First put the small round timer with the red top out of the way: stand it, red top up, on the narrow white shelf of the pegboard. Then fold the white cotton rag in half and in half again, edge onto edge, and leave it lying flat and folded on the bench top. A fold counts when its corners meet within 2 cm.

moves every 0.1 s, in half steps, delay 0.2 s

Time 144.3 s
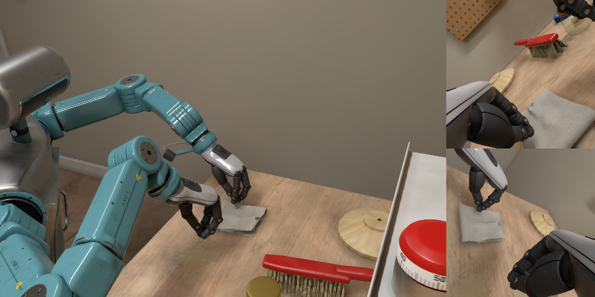C529 R482635412500600500595500531000t514547623i522551625m506551624e442606336 L499648457515599492414517548000t513450622i521453624m505448626e431607533

L502514506
L501514504i496511494
L499512504t503486493i497510495m499508496
L497508503t503485493
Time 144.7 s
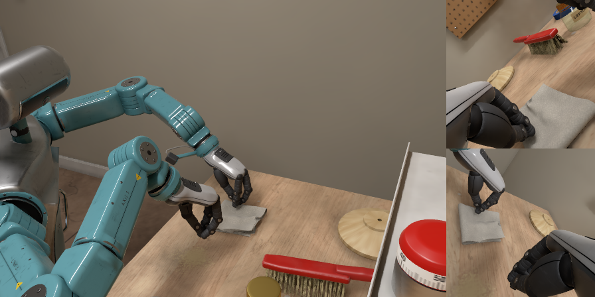C529 R482635412500600500595500531000t514547623i522551625m506551624e442606336 L500651458515599492414517548000t514450622i523454624m505449626e431609534

L495504505t505468483i494520489m501517492
L493500506i495521488
L493500506i495521488
L493498504i496522487
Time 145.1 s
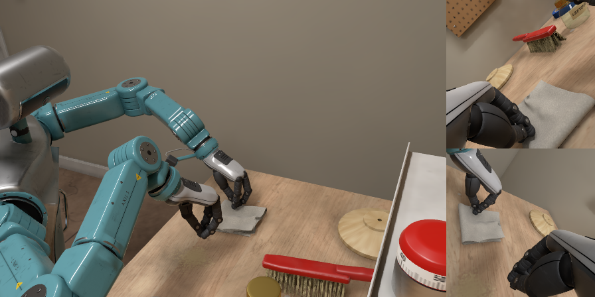C529 R482635412500600500595500531000t514547623i522551625m506551624e442606336 L500653459515599492414517548000t513448622i522455624m503450626e431610535

L493498504
L493498504
L493500504
L493500504
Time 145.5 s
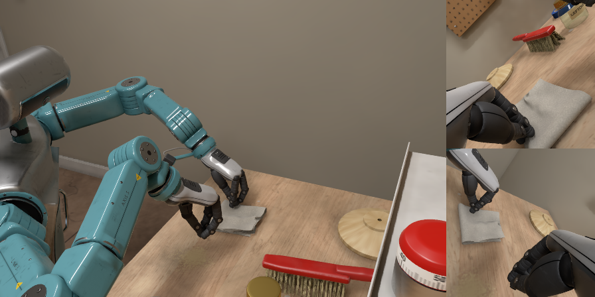C529 R482635412500600500595500531000t514547623i522551625m506551624e442606336 L498652460515599492414517548000t513448622i521455624m503451626e430610537

L493500504
hold
hold
hold
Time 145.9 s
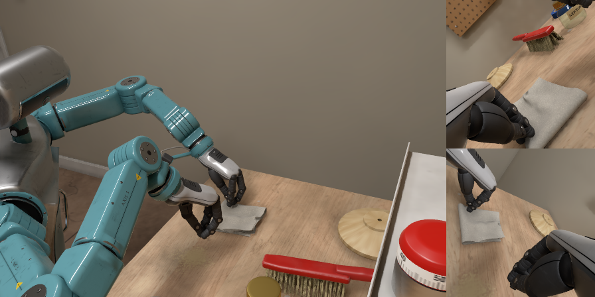C529 R482635412500600500595500531000t514547623i522551625m506551624e442606336 L497652461515599492414517548000t513448622i521455624m503451626e429610538

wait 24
L498502501
L496502501e499492502
L494502502
L494500502
L494500502
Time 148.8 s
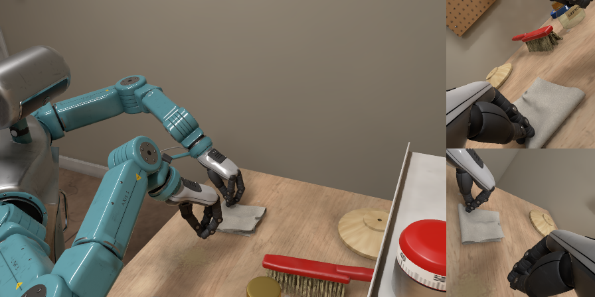C529 R482635412500600500595500531000t514547623i522551625m506551624e442606336 L496653461515599492414517548000t513448622i521455624m503451626e429609538

L494500502
L495502503
L495502503
L496502501
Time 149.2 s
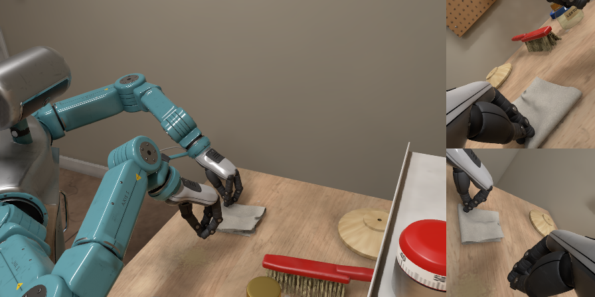C529 R482635412500600500595500531000t514547623i522551625m506551624e442607336 L495653461515599492414517548000t513448622i521455624m503451626e429609539

hold
hold
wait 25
L500490500
L500482500
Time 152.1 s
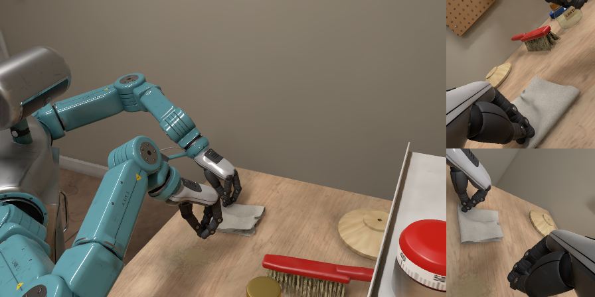C529 R482635412500600500595500531000t514547623i522551625m506551624e442607336 L494653461515599492414517548000t513448622i521455624m503451626e428609540

L500474500
L499474498
L504480493
L511490485
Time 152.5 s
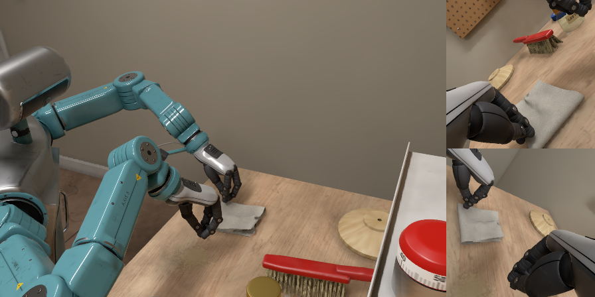C529 R482635412500600500595500531000t514547623i522551625m506551624e442607336 L494649461515599492414517548000t513448622i521455624m503451626e428607540

L516494473t502509502i500495502m501499499
L519496464
L523496455
L526496450
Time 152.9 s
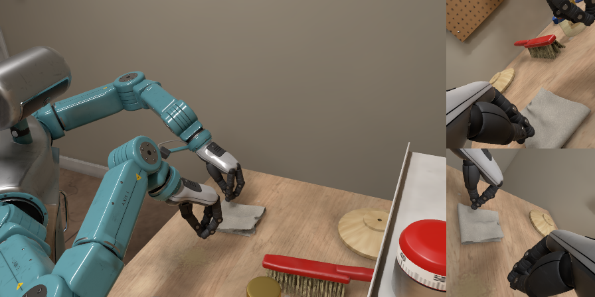C529 R482635413500600499595500531000t514547623i522551625m506551624e442607336 L497647456514599492414516548000t513450623i522452625m503449626e430606534

L528496447t503500500i499503499m501503499e513496439
L528498449t503497499i499504498m501504498
L527498452t503499499i499503498m501503498
L526502456t504491496i499507496m501506496
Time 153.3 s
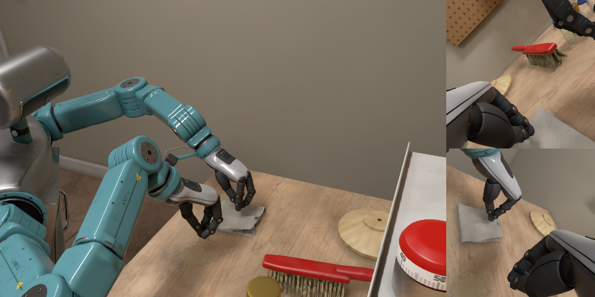C529 R482635413500600499595500531000t514547623i522551625m506551624e442606336 L502646446514599492414516548000t513450622i521452625m503449626e433606524

L521500463t505482491i498513494m501509495
L513502472t506473485i497519490m501513493
L508508483t506476487i497517491m501512494
L504516491t505482491i498512494m500510495
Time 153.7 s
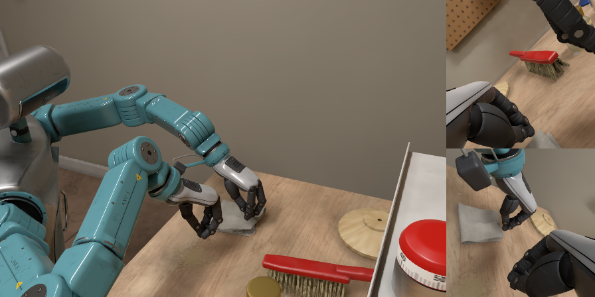C529 R482635412500600499595500531000t514547623i522551625m506551624e442606336 L507646438514599492414516548000t513449621i521454624m504449625e434607512

L501518498t504485493i498510495m500509496
L500514500t504495498i499504498m503504498
L500512500t504493497i498505498m502505497
L498512501t503489495i497507496m501507496
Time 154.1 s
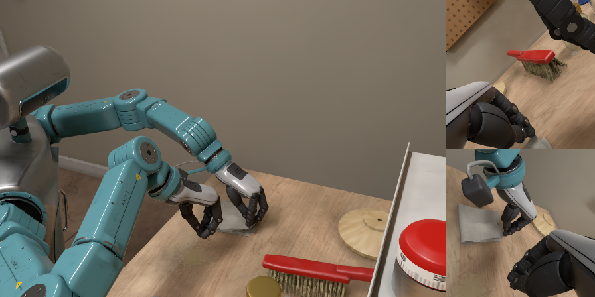C529 R482635412500600500595500531000t514547623i522551625m506551624e442606336 L508649436515599492414516548000t514449622i522455624m503449626e435609509

L496512501t504485493i498511495m501509496
L498510501t505484492i498511494m501509495
L500508500t507468483i498523487m501518491
L500506500
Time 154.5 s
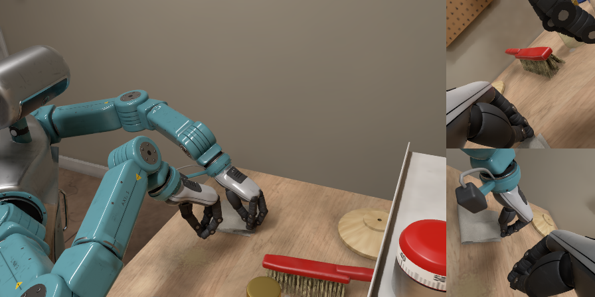C529 R482635413500600500595500531000t514547623i522551625m506551624e442606336 L507651436515599492414517548000t511449622i519454624m504448626e435610510

Li495520488
Li496521488
Lt507469482
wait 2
L501500502i496522487
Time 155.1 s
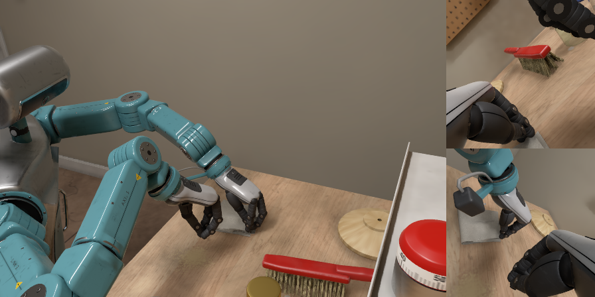C529 R482635412500600500595500531000t514547623i522551625m506551624e442606336 L507652436515599492414517548000t513448623i522455624m504449626e435611510

L501502502
L500504500
hold
L500504500
L500504500
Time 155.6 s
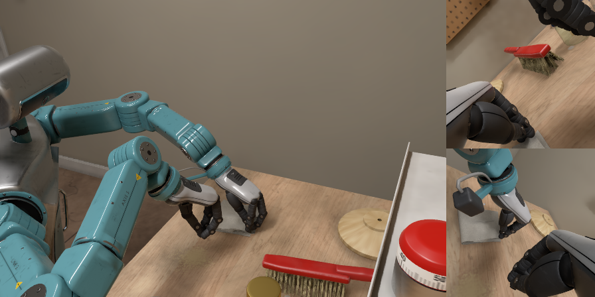C529 R482635412500600500595500531000t514547623i522551625m506551624e442606336 L507653436515599492414517548000t513448623i521455624m504449626e435611510

L500504500
L500504500
L500504500
L500504500
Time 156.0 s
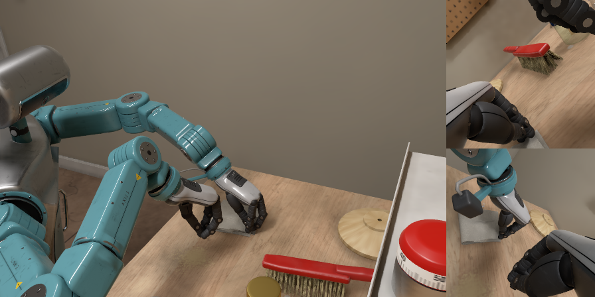C529 R482635412500600500595500531000t514547623i522551625m506551624e442606336 L507654436515599492414517548000t513448623i521455624m504449626e435612510

L500504500
L500504500
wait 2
L502490499
L502478499
L500466500
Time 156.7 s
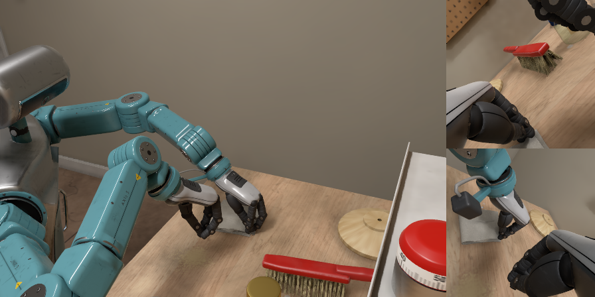C529 R482635412500600500595500531000t514547623i522551625m506551624e442606336 L507654436515599492414517548000t513448623i521455624m504449626e435612510

L498462501
L499464504
L500470508
L499474521
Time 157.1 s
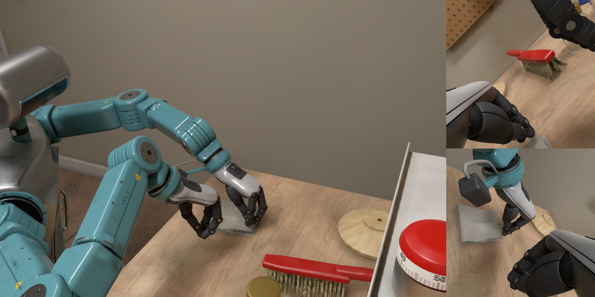C529 R482635412500600500595500531000t514547623i522551625m506551624e442606336 L507648436515599492414517548000t513448623i521455624m504449626e435609510

L500474531t502509502i500495502m500500499
L499476542
L494478549
L494480557e491486554
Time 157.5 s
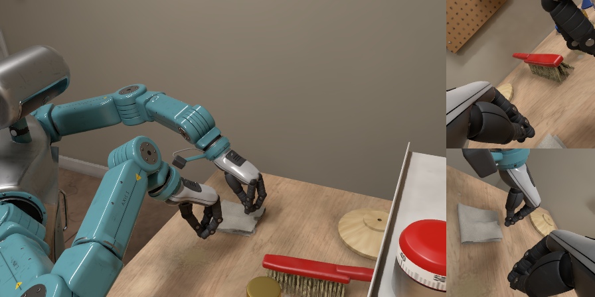C529 R482635412500600500595500531000t514547623i522551625m506551624e442606336 L507642440515599492414517548000t513449623i522454624m504449627e434607513

L496482565t503500500i499502499m501504498
L496488571t503498499i499503498
L493488576t504488495i498509496m501508496
L493490576t505482491i498513493m501510494
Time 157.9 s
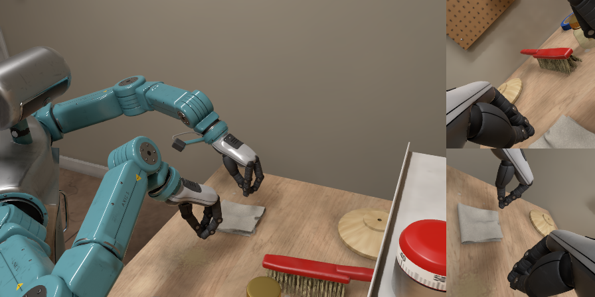C529 R482635412500600500595500531000t514547623i522551625m506551624e442607336 L506638452515599492414517548000t513450622i521453625m504448626e433605524

L494492574t506481490m501511494e477498556
L495496561t505485493i499510495m501509495
L496500547t505482491i498511494m501510495
L499504527
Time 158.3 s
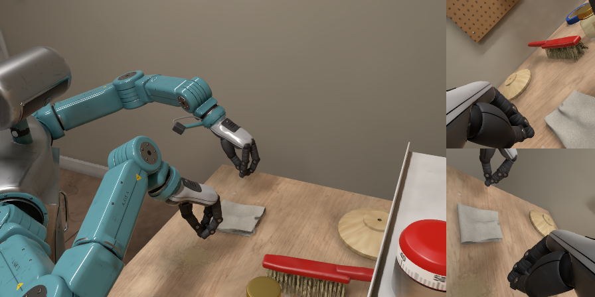C529 R482635413500600500595500531000t514547623i522551625m506551624e442606336 L505635468515599492414517548000t513449622i521455623m504448626e429605537

Lt505483492i498510495
hold
Lt505484492
Lt507486494i501509496m502509495
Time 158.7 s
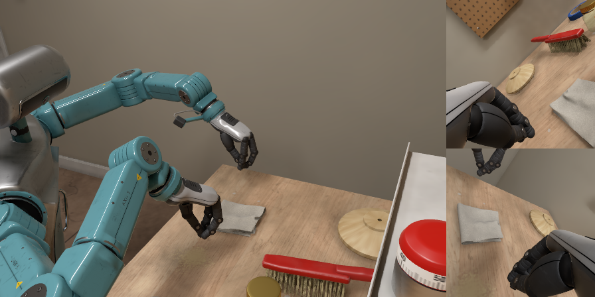C529 R482635413500600499595500531000t514547623i522551625m506551624e442606336 L505635475515599492414517548000t513449621i521455623m503448626e427605542

Lm502510495
hold
Lt504488494i497506497
Lt503490495i496504498m501508496
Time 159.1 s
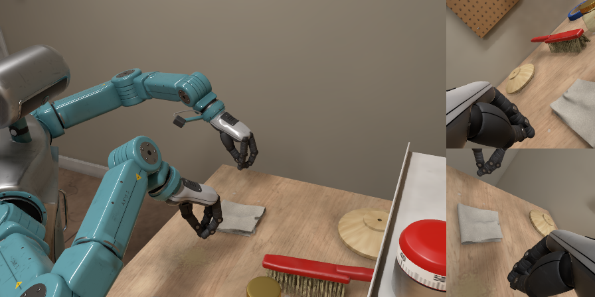C529 R482635413500600500595500531000t514547623i522551625m506551624e442606336 L505635475515599492414517548000t513448622i523456623m504448626e427605542

hold
Lt504487493i498508495m501509495
Lt505485493i498510495m501510495
Lt505482491i498511494m501511494
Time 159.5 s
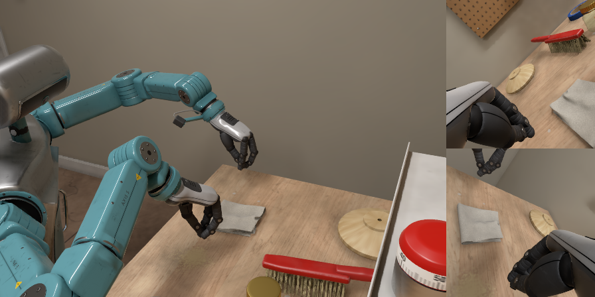C529 R482635413500600500595500531000t514547623i522551625m506551624e442606336 L505635475515599492414517548000t513449621i521455624m504448626e427605542

Lt504480489i496511494m501512494
Lt504485492i497508496m501510495
Lt505486493m502509495
Lt506488494i499508496m503509496
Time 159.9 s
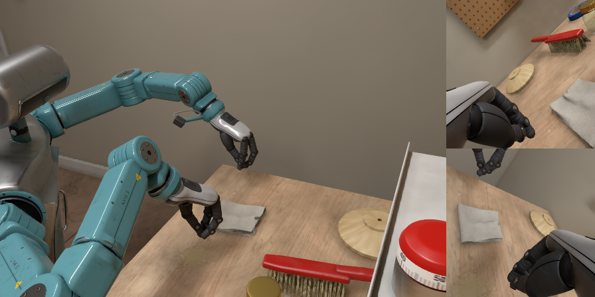C529 R482635413500600500595500531000t514547623i522551625m506551624e442606336 L505635475515599492414517548000t513447621i521456623m502448626e427605541

Lt507483491i501511494m504513494
Lt508478487i500513492m504515492
Lt508476486i500514492
hold
